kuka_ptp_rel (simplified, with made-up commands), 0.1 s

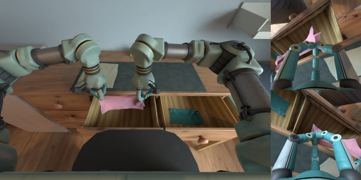R joints 90 19 -86 109 -122 117 141, 404 -36 969, -11 -3 -99, 0 100 -3, 0, tips 0 -9 143, 7 4 143, -6 0 142. L joints 90 40 -86 118 -123 119 127, 406 174 968, -11 3 -99, 1 100 3, 0, tips 0 9 144, 7 -4 143, -7 -4 143. Torso joints 360. Base. Head 0 50. Camera 103 1 1389, 63 0 -77, 0 -100 0

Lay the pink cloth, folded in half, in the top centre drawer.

R: PTP_REL {A1 -1.75, A2 -0.02, A3 -0.71, A4 -0.15, A5 -0.58, A6 -1.01, A7 0.26}
R: GRIP(6.6)
L: PTP_REL {A1 -1.77, A2 -0.02, A3 -0.70, A4 -0.50, A5 -0.63, A6 -1.08, A7 0.01}
L: GRIP(6.0)
